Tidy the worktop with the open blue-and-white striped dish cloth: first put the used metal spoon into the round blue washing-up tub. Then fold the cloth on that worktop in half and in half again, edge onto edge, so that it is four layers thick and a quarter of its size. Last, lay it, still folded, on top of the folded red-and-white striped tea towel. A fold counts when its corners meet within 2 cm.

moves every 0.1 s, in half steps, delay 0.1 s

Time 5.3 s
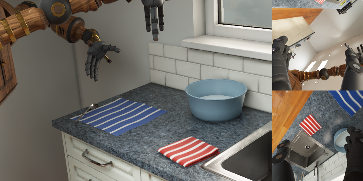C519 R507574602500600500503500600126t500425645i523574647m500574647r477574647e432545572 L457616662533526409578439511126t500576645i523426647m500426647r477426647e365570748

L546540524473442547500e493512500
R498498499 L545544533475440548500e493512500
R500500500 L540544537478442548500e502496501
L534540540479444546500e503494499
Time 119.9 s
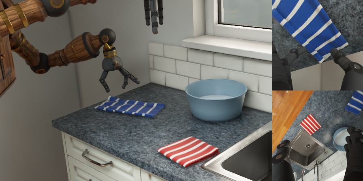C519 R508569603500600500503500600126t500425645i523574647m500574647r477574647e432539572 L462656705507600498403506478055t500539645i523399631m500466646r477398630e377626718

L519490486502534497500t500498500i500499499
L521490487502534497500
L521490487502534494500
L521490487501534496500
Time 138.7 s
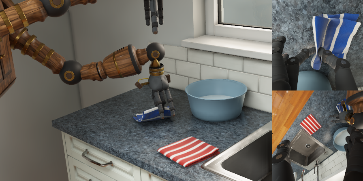C519 R507569603500600500503500600126t500425645i523574647m500574647r477574647e432539572 L508663648501600500468500595001t500509645i523423645m500490647r477422645e423620653

L493494418500532500500
L493494413500526500500
L494494412500518500500
L500494411
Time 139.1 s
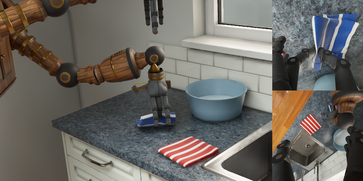C519 R507569602500600500503500600126t500425645i523574647m500574647r477574647e432539572 L506662629500600500490500599000t500509645i523423645m500491647r477422645e422619642

L508496414497498498500
L516498419491490492500
L523498424485482487500
L527500431480476484500
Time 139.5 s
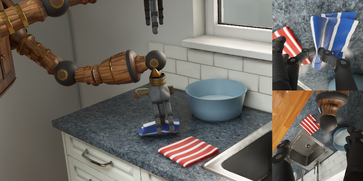C519 R508569602500600500503500600126t500425645i523574647m500574647r477574647e432539572 L509662610504600496486505599000t500509645i523423645m500491647r477422645e423614632

L533500438478474485500
L535502441478474485500
L539502442477476487500
L540504440477478487500
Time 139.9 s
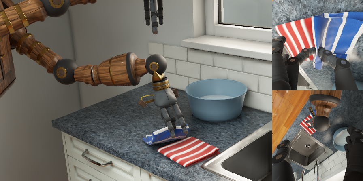C519 R507569603500600500503500600126t500425645i523574647m500574647r477574647e432539572 L517662596517597482469523592000t500509645i523423645m500490647r477422645e424611628

L542504441477480487500
L535512449479486488500
L528516459483492489500
L521522469487494491500
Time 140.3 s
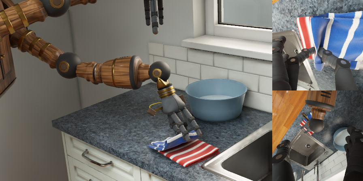C519 R508569602500600500503500600126t500425645i523574647m500574647r477574647e432539572 L525664583528591470460539583000t500508645i523423645m500490647r477422645e427605627

L516522477490496493500
L509514490
L504504498498500496500
hold
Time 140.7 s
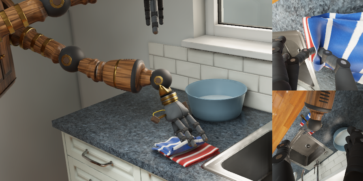C519 R508569602500600500503500600126t500425645i523574647m500574647r477574647e432539572 L528668579532588466460545580000t500508645i523423645m500490647r477422645e430599627

hold
L500498500500500500500
hold
L503498495498500499500
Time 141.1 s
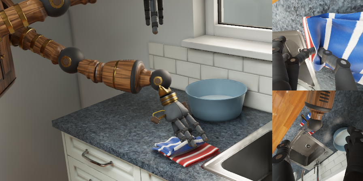C519 R507569603500600500503500600126t500425645i523574647m500574647r477574647e432539572 L528668579533588466460546579000t500508645i523423645m500490647r477422645e430601627

L508498488493498496500
L511496483490496493500
L512496482487496494500
L510496485492498494500
